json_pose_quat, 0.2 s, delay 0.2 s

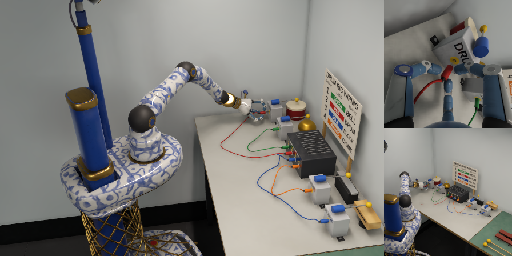R 781 108 41, 79 -39 -47, -17 -88 44, 28, tips 0 -22 133, 19 11 133, -19 11 133. Base. Camera -485 -1413 1188, 41 75 -53, 86 -51 -6
{"arm": {"position": [0.781, 0.108, 0.041], "rotation": [0.242, 0.857, 0.031, 0.453], "gripper": 0.028, "thumb": [0.000, -0.022, 0.133], "index": [0.019, 0.011, 0.133], "middle": [-0.019, 0.011, 0.133]}, "base": [0.000, 0.000, 0.000]}

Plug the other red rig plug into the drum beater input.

{"arm": {"position": [0.780, 0.108, 0.040], "rotation": [0.261, 0.826, 0.035, 0.497]}}
